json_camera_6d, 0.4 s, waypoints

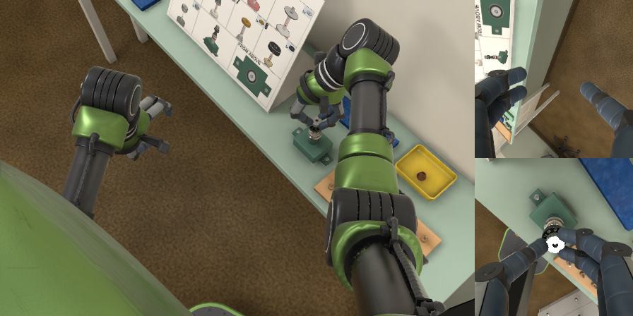R 165 -79 997, 7 44 89, 100 -9 -4, 9, tips 0 -14 144, 12 13 145, -12 11 145. L -166 -63 960, 25 -12 96, -45 87 22, 60, tips 0 39 146, 12 -38 146, -12 -38 146. Base. Camera 1867, -6 -44 -89
{"right": {"position": [0.165, -0.079, 0.997], "rotation": [-0.060, -0.892, 0.449, 0.996, -0.085, -0.037], "gripper": 0.009, "thumb": [0.000, -0.014, 0.144], "index": [0.012, 0.013, 0.145], "middle": [-0.012, 0.011, 0.145]}, "left": {"position": [-0.166, -0.063, 0.960], "rotation": [0.859, 0.485, -0.165, -0.446, 0.866, 0.225], "gripper": 0.060, "thumb": [0.000, 0.039, 0.146], "index": [0.012, -0.038, 0.146], "middle": [-0.012, -0.038, 0.146]}, "base": [0.000, 0.000, 0.000]}

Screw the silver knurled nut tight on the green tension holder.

{"right": {"position": [0.167, -0.081, 0.998], "rotation": [0.818, -0.537, 0.208, 0.572, 0.718, -0.396], "gripper": 0.000, "thumb": [0.000, 0.005, 0.135], "index": [0.012, 0.000, 0.139], "middle": [-0.012, 0.000, 0.140]}, "left": {"position": [-0.166, -0.063, 0.960], "rotation": [0.859, 0.485, -0.164, -0.446, 0.866, 0.226], "gripper": 0.060, "thumb": [0.000, 0.040, 0.146], "index": [0.012, -0.039, 0.147], "middle": [-0.012, -0.039, 0.147]}, "base": [0.000, 0.000, 0.000]}
